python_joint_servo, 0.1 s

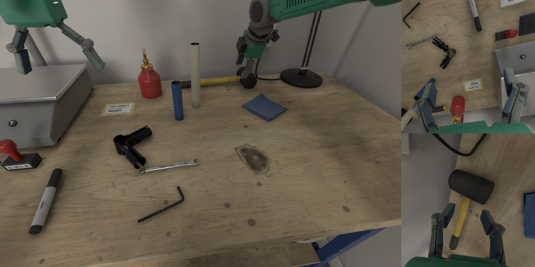R joints 123 9 25 57 -34 -45 -75, 759 -241 981, 46 5 -89, -88 -9 -46, 54. L joints 159 -2 10 90 -2 -69 11, 502 210 1099, 0 0 -100, 0 100 0, 116. Torso joints 230. Base. Head -7 41. Camera 126 -12 1241, 74 -9 -66, -12 -99 0
right.servo_j([2.152, 0.154, 0.439, 1.001, -0.592, -0.780, -1.315])
right.gripper.move(0.054)
left.servo_j([2.777, -0.036, 0.172, 1.575, -0.031, -1.199, 0.185])
left.gripper.move(0.116)
torso.move(0.230)
base.move(0.000, 0.000, 0.000)
head.move(-0.122, 0.720)

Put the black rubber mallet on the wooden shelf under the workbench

right.servo_j([2.077, 0.091, 0.426, 0.900, -0.582, -0.791, -1.266])
right.gripper.move(0.051)
left.servo_j([2.779, -0.036, 0.173, 1.577, -0.030, -1.199, 0.185])
